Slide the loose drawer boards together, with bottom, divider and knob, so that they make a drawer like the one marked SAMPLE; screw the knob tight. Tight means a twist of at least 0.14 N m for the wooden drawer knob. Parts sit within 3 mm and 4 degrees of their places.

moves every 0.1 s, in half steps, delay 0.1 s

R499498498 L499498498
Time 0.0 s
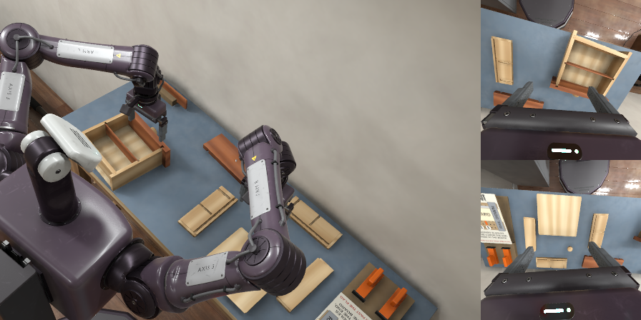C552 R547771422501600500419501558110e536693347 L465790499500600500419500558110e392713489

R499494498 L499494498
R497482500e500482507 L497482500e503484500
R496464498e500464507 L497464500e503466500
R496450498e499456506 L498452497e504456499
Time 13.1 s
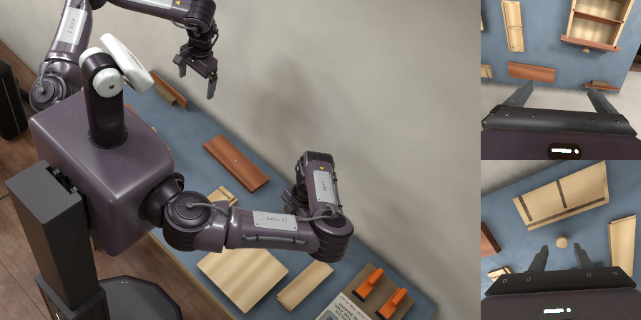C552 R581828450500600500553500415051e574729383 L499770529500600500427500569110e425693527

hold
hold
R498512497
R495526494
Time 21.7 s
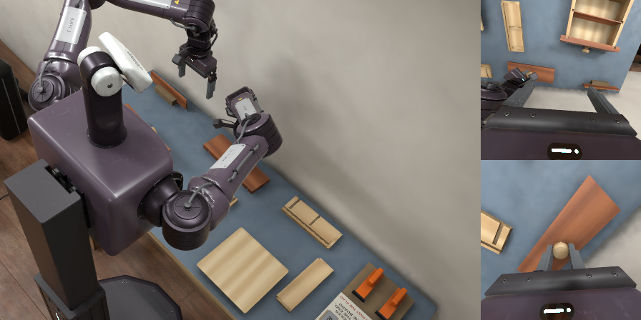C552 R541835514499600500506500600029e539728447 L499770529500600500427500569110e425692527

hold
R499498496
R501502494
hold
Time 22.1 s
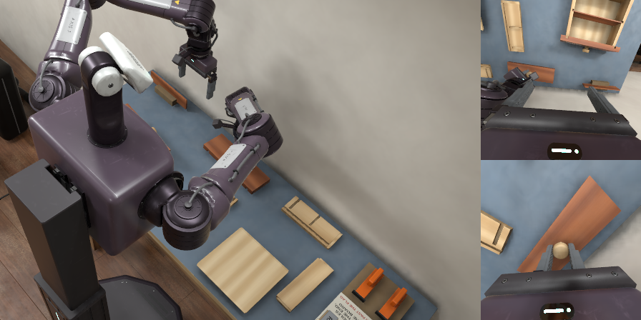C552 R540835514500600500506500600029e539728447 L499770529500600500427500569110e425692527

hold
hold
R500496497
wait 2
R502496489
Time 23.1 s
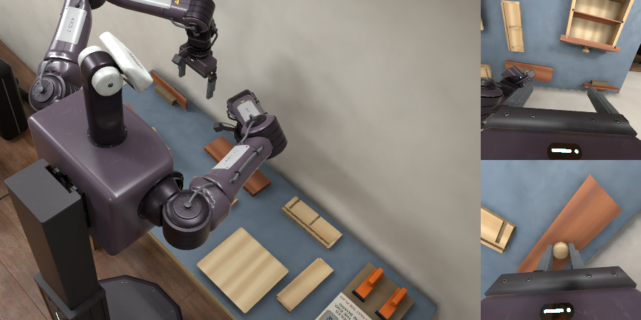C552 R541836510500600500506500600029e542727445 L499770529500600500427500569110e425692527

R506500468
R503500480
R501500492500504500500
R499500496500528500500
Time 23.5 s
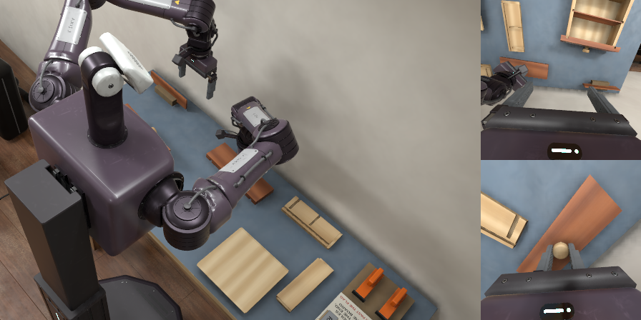C552 R543836504500600500506500600029e548724441 L499769529500600500427500569110e425692527

R499500496500558500500
R499500496500586500500
R499500496500606500500
R499500496500614500500
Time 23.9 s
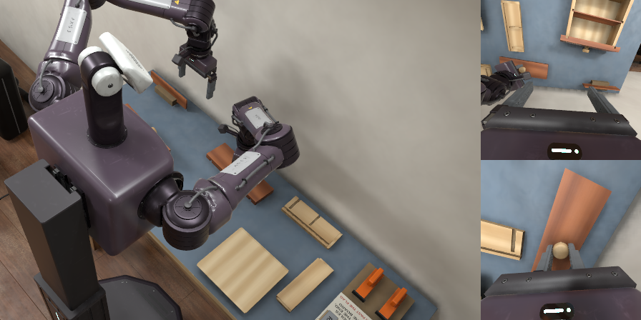C552 R543836503500600500545500589029e549728439 L499770529500600500427500569110e425692527

R498500494500614500500
R496500495500614500500
R498500497500616500500
R498500497500614500500
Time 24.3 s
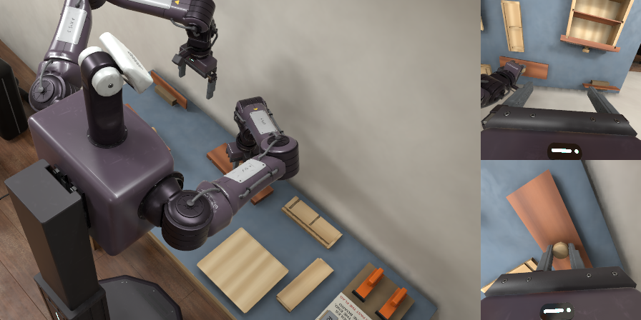C552 R543836503500600500597500522029e552735437 L499770529500600500427500569110e425692527

R496500498500614500500
R497500500498614501500
R499500498498614501500
R499500498500616500500
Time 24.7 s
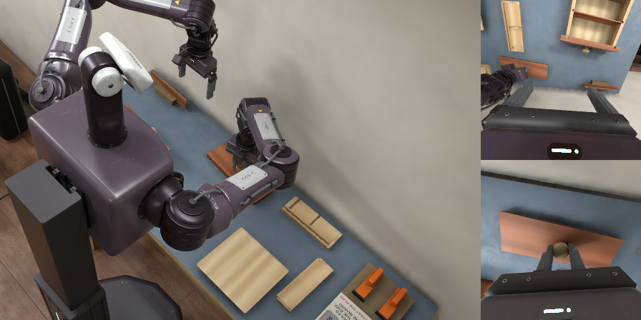C552 R543836503500600500580500440029e552741435 L499770529500600500427500569110e425692527

R499500498500616500500
R499500498500614500500
R499500498500614500500e492510503
R499500498500614503500e493502508
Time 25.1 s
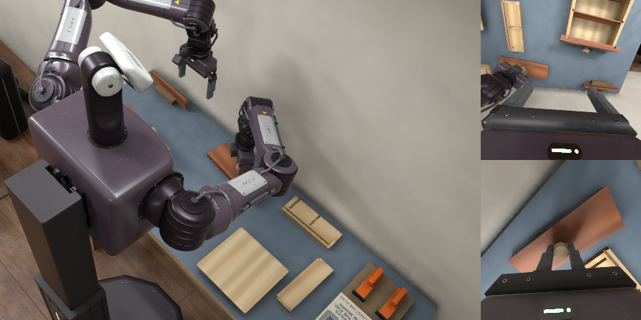C552 R543836504500600500504500400029e551747434 L499770529500600500427500569110e425692527

R499500498498614501500e492498509
R499500498500614500500
R500500497500614500500e495502506
R500500497498614501500e493494510
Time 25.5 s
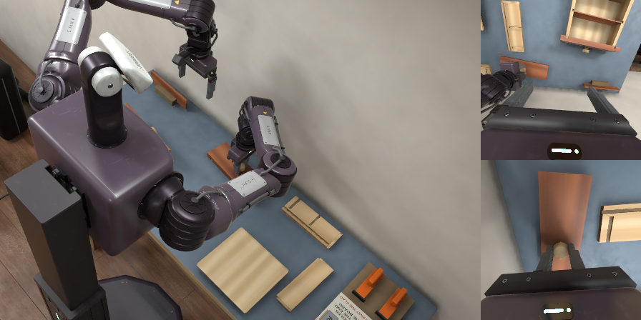C552 R543836504500600500426500433029e551748434 L499770529500600500427500569110e425692527

R500500497498614501500e494496505
R502500496500614503500e495500506
R501500494500614503500e496502505
R501500494498616501500e495502504
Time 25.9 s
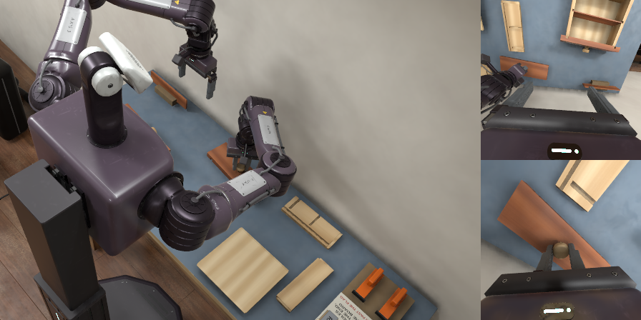C552 R543836504500600500401500514029e551747434 L499769529500600500427500569110e425692527

R499500496501612502500
R499500496501596502500
R499500496501572502500
R499500496501540502500
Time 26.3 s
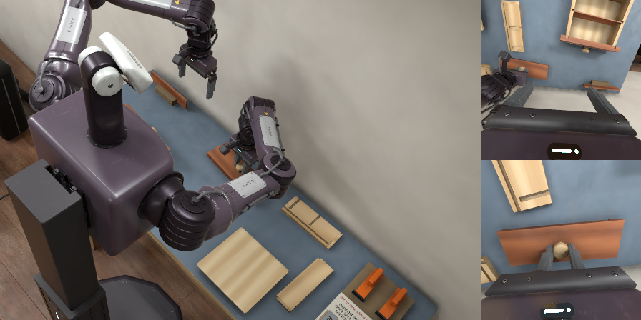C552 R543836504500600500443500582029e550749433 L499770529500600500427500569110e425692527

hold
R499500496501502502500
hold
R499500496501500502514
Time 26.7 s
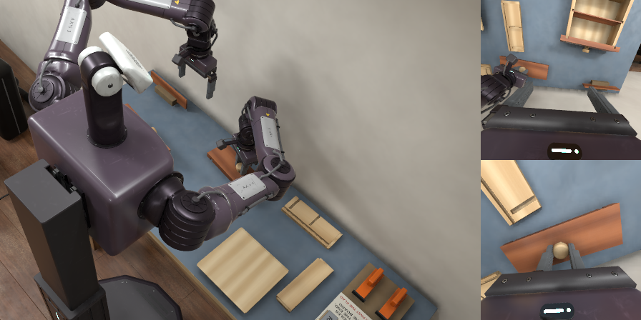C552 R543836504500600500459500591029e550750433 L499770529500600500427500569110e425692527

R499500496501498502512
hold
hold
R499498498500492500500
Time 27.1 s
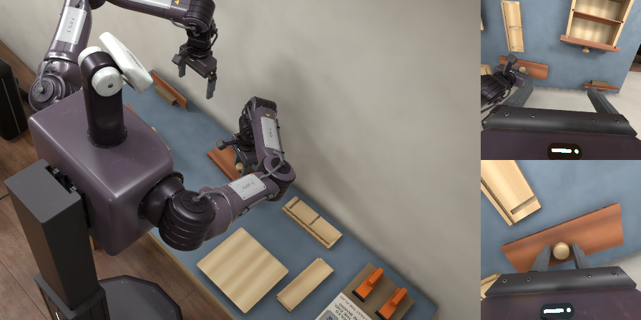C552 R543837503500600500458500591043e550750433 L499770529500600500427500569110e425692527

R499496498500450500500
R497496500500406500500e499476508
R499496498502386499500
R498498497502384499500
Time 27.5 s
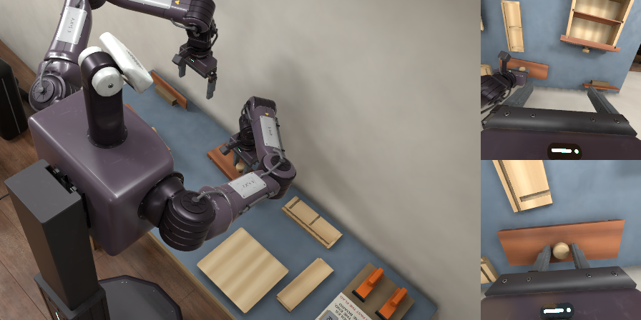C552 R543837504500600500428500569041e551748434 L499770529500600500427500569110e425692527

R499498496500384500500
R499498496500382500500e497472512
R498498497500382500500
R499498496500382500500
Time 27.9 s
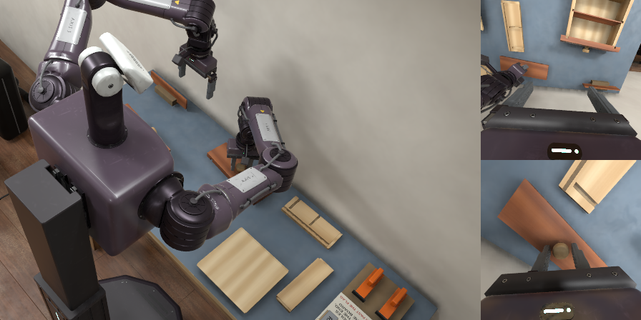C552 R543836504500600500401500487041e551742435 L499770529500600500427500569110e425692527

R499498496500382500500
R498498497503384500500
R499498496503384500500e495468514
R501498494500382500500
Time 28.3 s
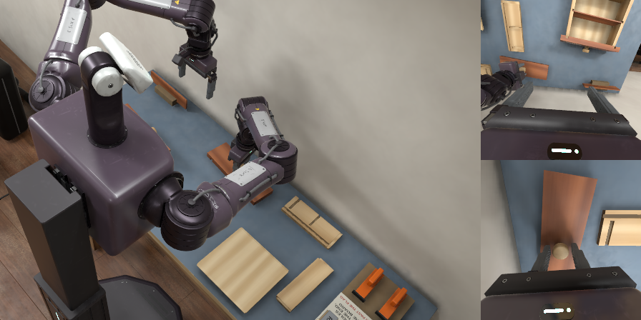C552 R543836504500600500448500414041e551737436 L499770529500600500427500569110e425692527

R499498496500382500500
R499498496502384499500
R500498497502384499500
R500498497500384500500
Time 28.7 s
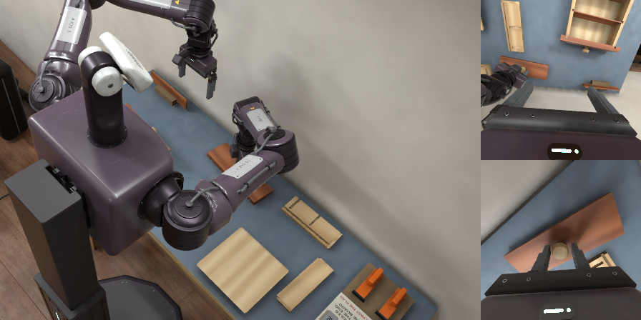C552 R543836503500600500535500406041e550730439 L499770529500600500427500569110e425692527

R499498496500382500500
R500498497501384502500e492490509
R500498497501384502500e500504503
R501500494502384499500e500506500
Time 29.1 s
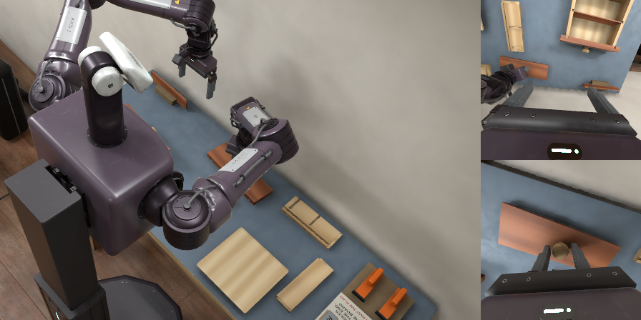C552 R543836504500600500595500469041e547724441 L499769529500600500427500569110e425692527

R500500497502382499500e500510503
R500498497500390500460e496506505
R500498497500434500500
R498498497500478500500
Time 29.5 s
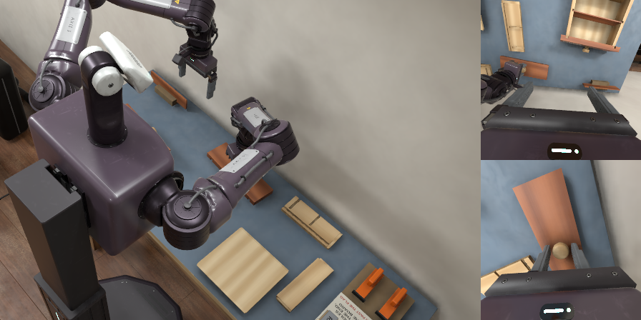C552 R543836503500600500585500553041e548725441 L499769529500600500427500569110e425692527

hold
hold
hold
R499500496500508500500
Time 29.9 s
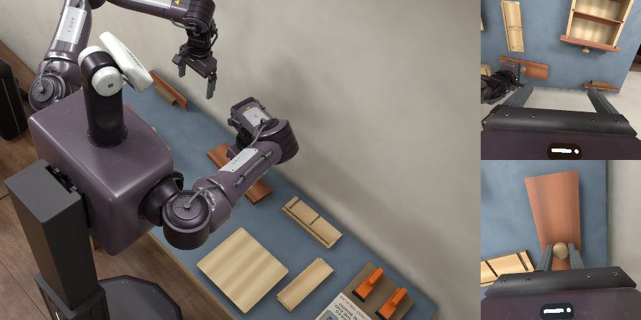C552 R543836504500600500579500561029e548724441 L499770529500600500427500569110e425692527

R500500497500548500500
R500502497500594500500
R500502497500614500500
R500502497500618500500
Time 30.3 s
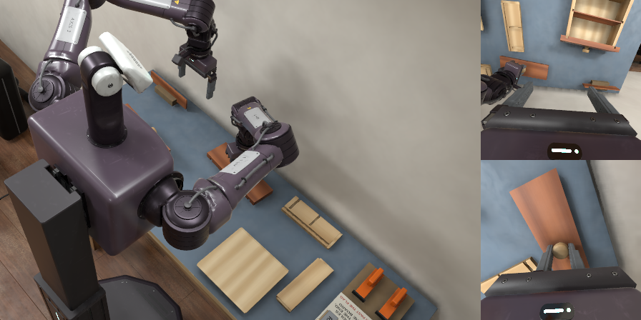C552 R543836504500600500596500529029e549727440 L499769529500600500427500569110e425692527

R500502497500618500500
R500502497500618500500
R500502497500620500500
R500502497500620500500
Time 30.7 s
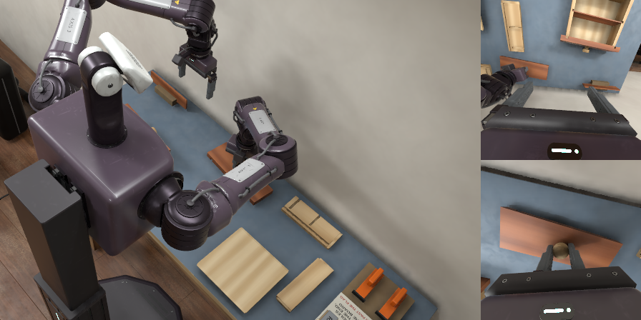C552 R543836504500600500582500443029e551735437 L499770529500600500427500569110e425692527

R500502497500618500500
R500502497500618500500
R500502497500618500500
R499502496500618500500
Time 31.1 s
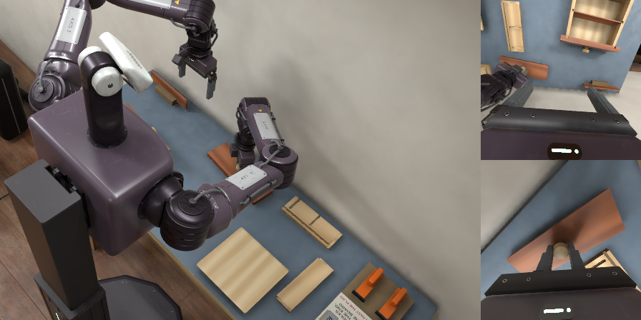C552 R543836504500600500507500400029e551742435 L499770529500600500427500569110e425692527

R501502494501618502500e496522501
R501502494500618503500
R501502494498618501500e492512503
R499502496498618501500e492506506
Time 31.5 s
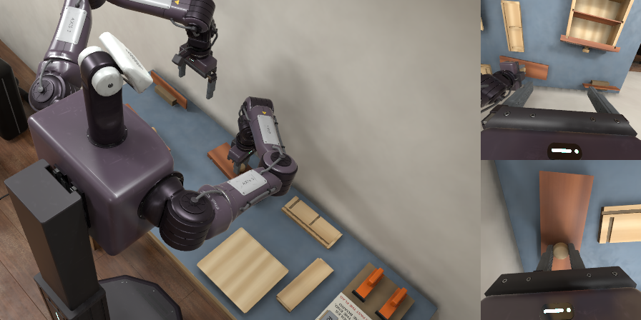C552 R543837504500600500419500441029e551747434 L499770529500600500427500569110e425692527

R499502496498618501500e492504506
R499502496498618501500e492502506
R498502494500618503500e497502502
R498502494500618503500e496500505
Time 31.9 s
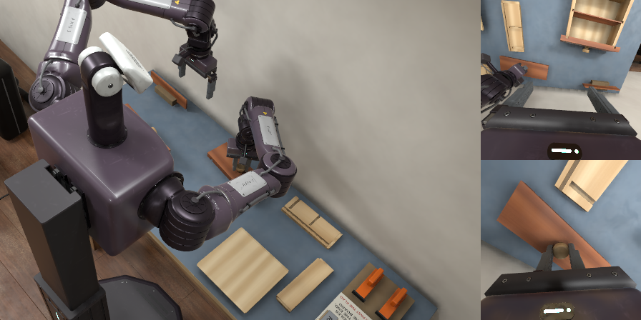C552 R543837504500600500401500516029e551747434 L499769529500600500427500569110e425692527

R499502496500618503500
R498502497501610502500
R498502497501568502500
R498502497501524502500
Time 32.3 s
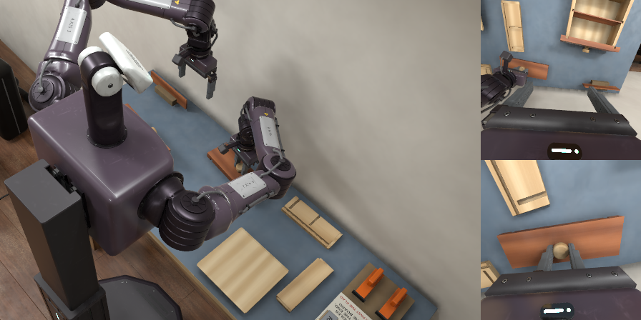C552 R543837503500600500449500586029e551749433 L499770529500600500427500569110e425692527

hold
hold
R498502497501498502514
R498502497501498502512
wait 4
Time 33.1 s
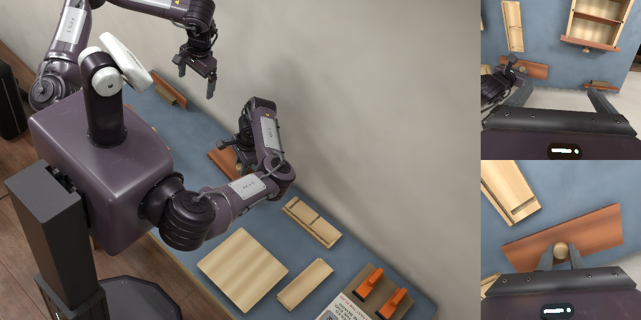C552 R543837503500600500459500591029e550750433 L499770529500600500427500569110e425692527

hold
hold
R500498497500492500500
R500496497500450500500e499482508
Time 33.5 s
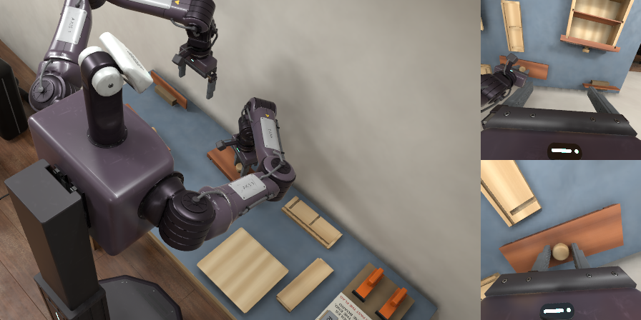C552 R543837503500600500458500591041e550750433 L499770529500600500427500569110e425692527

R499494498502404499500
R499494498502386499500
R499498496500384500500
R499498496500384500500
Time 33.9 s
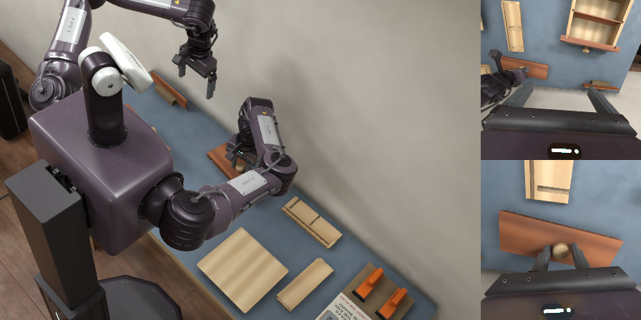C552 R543837504500600500409500542041e551746434 L499770529500600500427500569110e425692527

R500498497500382500500e495472514
R500498497500382500500
R500498497502384499500
R498498497502384499500
